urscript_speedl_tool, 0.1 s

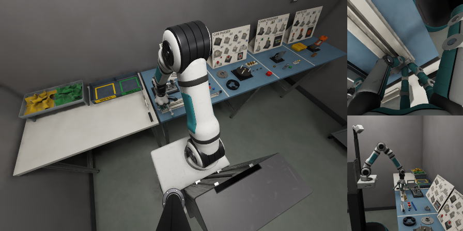R -77 743 496, 3 100 -6, -92 0 -39, 15, tips 0 -14 147, 113 -37 129, 10 13 147, -9 13 147, -113 -37 129. Base. Camera 783, 0 87 50, 100 0 0

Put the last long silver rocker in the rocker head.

speedl(in_tool([0.000, 0.000, 0.000, 0.00, 0.00, 0.00]), a=5)
rq_move(255)
set_thumb([0.000, 0.019, -0.009])
set_index([0.000, 0.000, 0.000])
set_middle([-0.008, -0.011, -0.009])
set_ring([0.011, -0.014, -0.009])
set_little([0.000, 0.000, 0.000])
set_base([0.000, 0.000, 0.00])
